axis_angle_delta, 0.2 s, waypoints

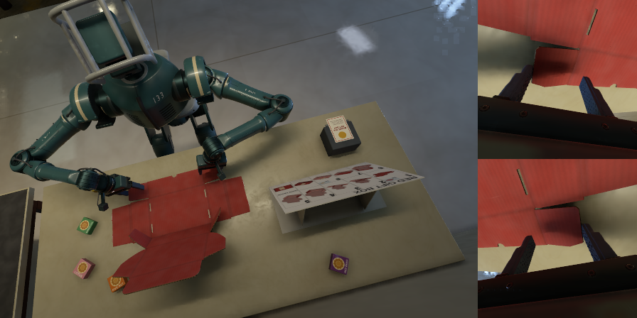R 349 -175 44, -1 26 -97, 2 -97 -26, 74. L 338 162 45, 1 -26 -97, 3 -96 26, 74. Base. Camera 691 303 962, -38 -1 -93, 20 97 -10

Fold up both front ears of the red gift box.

right position: 0.0 1.2 1.6; rotation: 1.00 -0.01 -0.01 5.4; gripper: 7.0
left position: 0.1 -1.3 1.6; rotation: -0.99 -0.06 -0.09 5.5; gripper: 7.0
base: 0.0 0.0 0.0
